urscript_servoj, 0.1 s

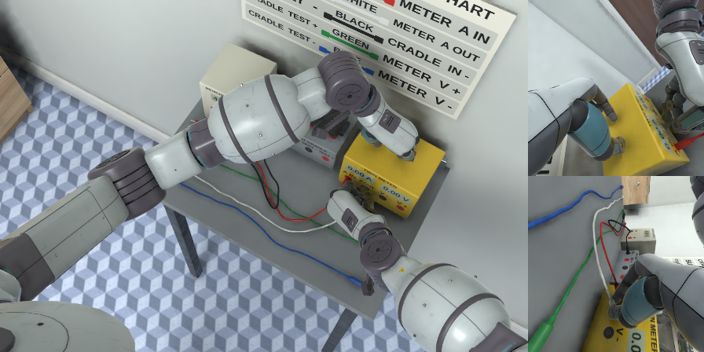R joints 101 52 -122 108 -32 -21 52, 719 -158 50, 79 -4 -62, 8 100 5, 0, tips 22 46 152, 25 71 155, 8 56 78. L joints 70 4 -44 74 56 -73 -52, 800 -169 145, 27 -1 -96, 0 100 -1, 19, tips 21 -32 152, 22 -88 154, 9 -54 91. Torso joints 510. Base. Camera 156 -221 1290, 36 20 -91, 49 -87 0
servoj([1.7599, 0.9119, -2.1330, 1.8827, -0.5504, -0.3612, 0.9087]) # right
rq_move(255) # right
set_thumb([0.022, 0.046, 0.152]) # right
set_index([0.025, 0.071, 0.155]) # right
set_middle([0.008, 0.056, 0.078]) # right
servoj([1.2277, 0.0780, -0.7695, 1.2850, 0.9858, -1.2807, -0.9051]) # left
rq_move(214) # left
set_thumb([0.021, -0.032, 0.152]) # left
set_index([0.022, -0.088, 0.154]) # left
set_middle([0.009, -0.054, 0.091]) # left
set_torso([0.510])
set_base([0.000, 0.000, 0.0000])

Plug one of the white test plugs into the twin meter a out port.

servoj([1.7634, 0.9121, -2.1337, 1.8828, -0.5477, -0.3586, 0.9079]) # right
set_thumb([0.024, 0.061, 0.148]) # right
set_index([0.027, 0.055, 0.149]) # right
servoj([1.2275, 0.0754, -0.7751, 1.2662, 0.9834, -1.2794, -0.9152]) # left
rq_move(203) # left
set_thumb([0.022, -0.027, 0.153]) # left
set_index([0.022, -0.089, 0.155]) # left
set_middle([0.009, -0.054, 0.090]) # left
set_torso([0.509])
set_base([0.000, 0.000, -0.0002])
